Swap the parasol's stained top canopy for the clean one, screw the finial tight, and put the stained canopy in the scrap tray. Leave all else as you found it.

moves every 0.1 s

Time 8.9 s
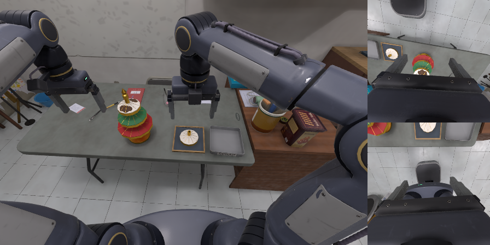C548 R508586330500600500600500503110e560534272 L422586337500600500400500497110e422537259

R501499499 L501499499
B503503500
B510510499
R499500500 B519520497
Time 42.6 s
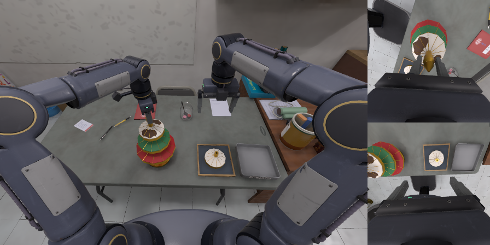C548 R532602353500600500600500503110e562537280 L464619358500600500473500596036e427546291

L501499499500555500500
L500499499500556500500
L500499499500556500500
L500500499500555500500
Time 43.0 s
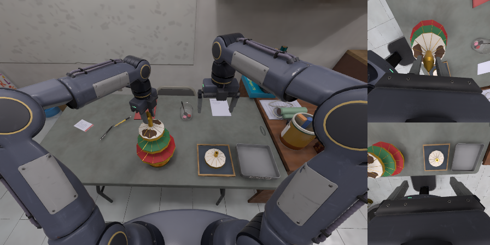C548 R532602353500600500600500503110e562537281 L464619358500600499544500590036e424548292

L500500499500555500500
L500499499500555500500
L501499498500556500500
L501499498500555499500
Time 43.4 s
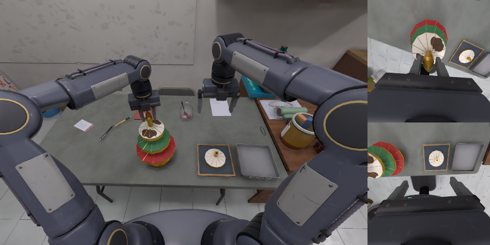C548 R532602353500600500600500503110e562537280 L464619358500600499598500517036e421551294

L500499499500551499500
L499499499500533500500
hold
hold
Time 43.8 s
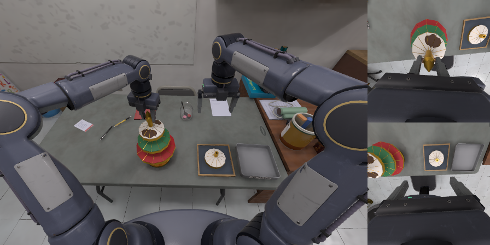C548 R532602353500600500600500503110e562537280 L464619358500600499598500478036e418553295

L501500499501500500488
hold
L500499499
hold
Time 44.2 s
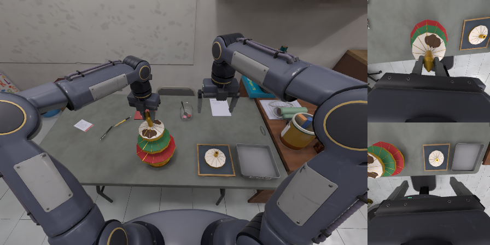C548 R532602353500600500600500503110e562537280 L464619358500600500598500478028e418553295

L501499499500496500500
L500499499500477500500e501500501
L500499499500456500500
L500499499500445500500
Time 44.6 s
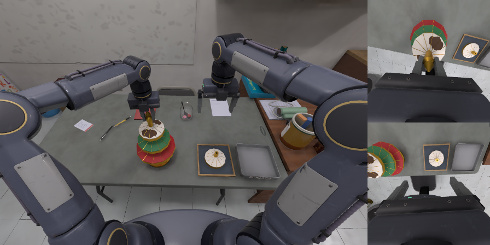C548 R532602353500600500600500503110e562537280 L464619358500600500598500522027e419552295

L500499499500444500500
L500499499500444500500
L500499499500445500500
L500498499500444500500
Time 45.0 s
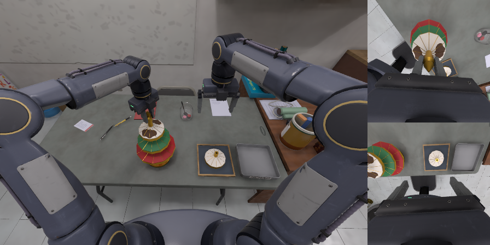C548 R532602353500600500600500503110e562537281 L464619358500600500549500587027e423549293

L500498499500444500500
L500499499500445500500
L500499499500445500500
L500499499500444500500
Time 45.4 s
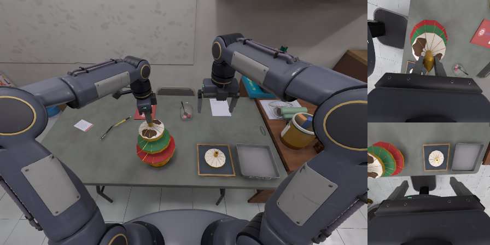C548 R532602353500600500600500503110e562537281 L464619358500600500469500595027e427546291

L500499498500444500500
L500499498500443500500
L500499498500444500500
L500499498500444500500
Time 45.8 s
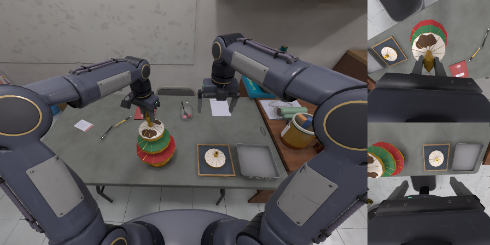C548 R532602353500600500600500503110e562537280 L465619358500600500408500540027e431544289

L500499498499444500500
L500499498499445500500
L500499498500445500500
L501499498500445500500
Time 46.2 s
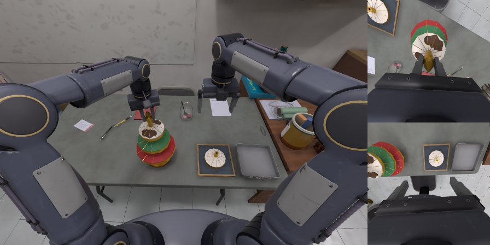C548 R532602353500600500600500503110e562537280 L464619359500600500409500459027e435542288

L501499498500444500500e507499500
L501499499500444500500
L500499499500444500500
L501499499500444500500
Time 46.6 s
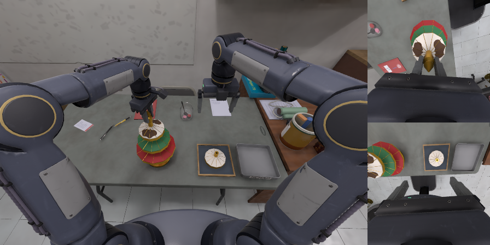C548 R532602353500600500600500503110e562537280 L464619359500600500470500405027e438541287

L501499499500445500500
L501498499500444500500
L501498499500443500500
L501498499500445500500
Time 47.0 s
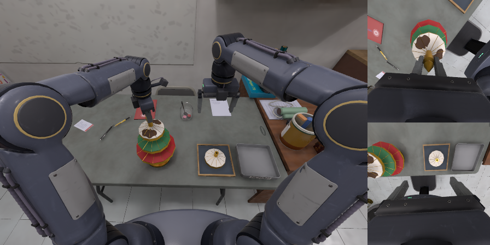C548 R532602353500600500600500503110e562537281 L464619359500600500551500414027e443540286

L501498499500447500500
L501498499500468500500
L500499499500489500500
hold
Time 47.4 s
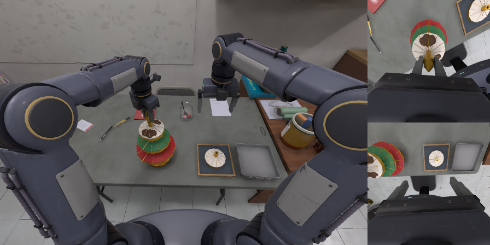C548 R532602353500600500600500503110e562537281 L464618359500600499580500440027e446540285

hold
L500497499
L500494499
L500492499
L500491499
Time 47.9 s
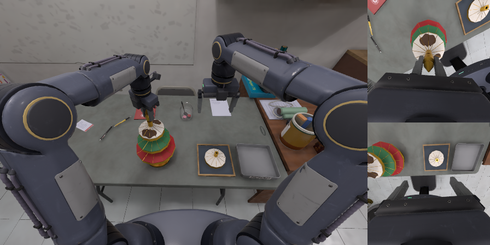C548 R532602353500600500600500503110e562537281 L464617359500600500580500440027e446539285

L500490499
L500490498
L500494498
hold
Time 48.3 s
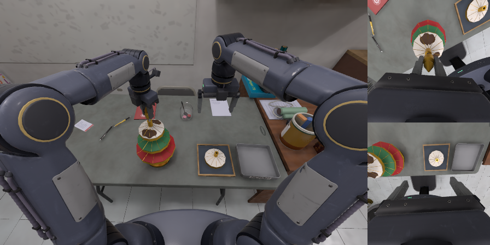C548 R532602353500600500600500503110e562537281 L464613358500600500580500440027e446539284

hold
L492499500
L481499500
L467499500
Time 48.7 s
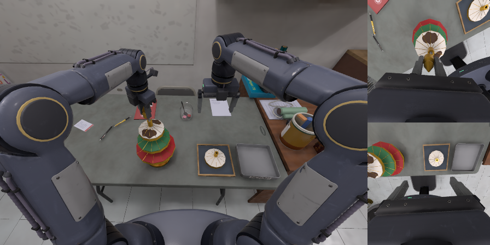C548 R532602353500600500600500503110e562537280 L460613359500600499580500440027e444539284

L456499499
L448500500
R499499499500500500460 L444501502
R492500499500500500460 L445506503
